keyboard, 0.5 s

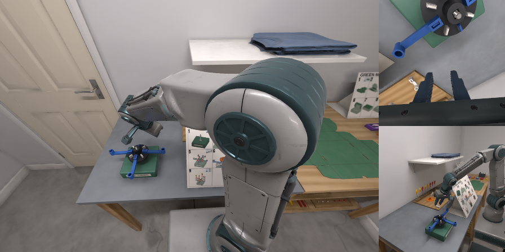R -164 444 422, 0 90 44, -89 -20 41, 30. Base. Camera 616, 0 69 72, 100 0 0

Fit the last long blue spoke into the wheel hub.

> d92 f12 w97 i3 e28 j14
